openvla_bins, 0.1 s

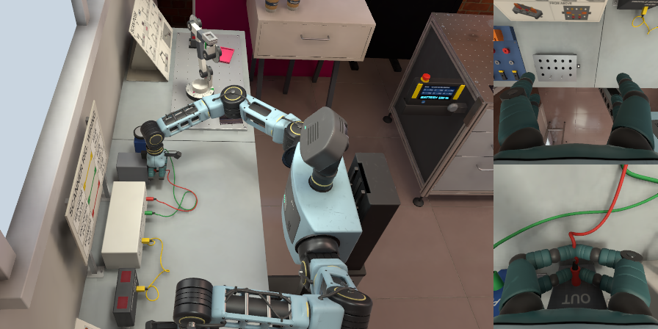R -331 35 1677, -4 64 76, -1 76 -64, 0, tips 19 -5 107, 19 5 108, -19 11 108, -19 -12 108. L -112 383 940, -9 64 76, -6 -77 64, 112, tips 19 66 131, 19 -66 131, -19 -66 131, -19 66 131. Base. Camera 1358, 9 -64 -76

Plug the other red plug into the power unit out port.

128 128 128 128 128 128 0 128 120 132 128 138 135 128 136 134 128 120 134 128 128 128 128 128 128 255 128 128 128 128 128 128 128 128 128 128 128 128 128 128 128
